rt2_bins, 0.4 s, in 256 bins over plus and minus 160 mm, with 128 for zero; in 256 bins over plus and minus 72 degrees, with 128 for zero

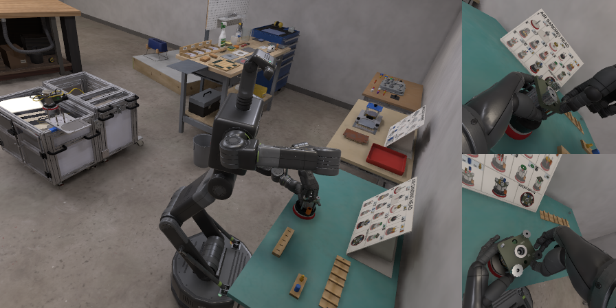R 365 -14 945, 0 0 -100, 68 -74 0, 27, tips 15 26 125, 24 67 125, 6 67 125, -10 40 66, -21 39 59. L 388 16 895, 33 -94 -9, -94 -34 1, 51, tips 7 -16 127, 29 -86 128, 2 -78 132, -13 -118 118, -30 -109 99. Base. Camera 105 -1127 1840, -9 82 -56, 97 21 14

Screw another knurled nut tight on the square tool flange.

0 128 127 128 128 128 212 185 128 128 128 128 128 128 128 128 128 128 128 128 128 128 128 128 128 128 128 128 128 156 128 128 128 128 128 128 128 128 128 128 128 128 128 128 128 128 128 128
